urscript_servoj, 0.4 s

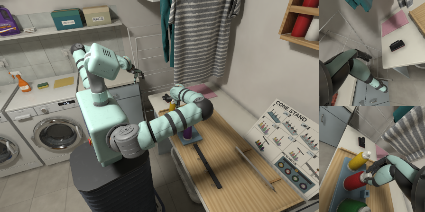R joints 101 35 -92 98 84 -51 62, 478 67 167, 0 0 -100, 67 74 0, 11, tips 12 25 105, 20 48 106, 6 50 105. L joints 28 126 -37 128 88 -47 79, 382 443 227, 0 0 -100, -94 -34 1, 81, tips 13 10 103, 18 -89 104, 3 -90 105. Torso joints 299. Base. Camera -52 -673 861, 38 70 -60, 86 -51 -6
servoj([1.7589, 0.6125, -1.6093, 1.7097, 1.4671, -0.8823, 1.0865]) # right
rq_move(219) # right
set_thumb([0.012, 0.025, 0.105]) # right
set_index([0.020, 0.048, 0.106]) # right
set_middle([0.006, 0.050, 0.105]) # right
servoj([0.4936, 2.2064, -0.6496, 2.2426, 1.5395, -0.8213, 1.3746]) # left
rq_move(0) # left
set_thumb([0.013, 0.010, 0.103]) # left
set_index([0.018, -0.089, 0.104]) # left
set_middle([0.003, -0.090, 0.105]) # left
set_torso([0.299])
set_base([0.000, 0.000, 0.0000])

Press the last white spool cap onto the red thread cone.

rq_move(167) # right
set_thumb([0.012, 0.019, 0.105]) # right
set_index([0.020, 0.059, 0.106]) # right
set_middle([0.006, 0.059, 0.105]) # right
set_base([0.000, 0.000, -0.0005])
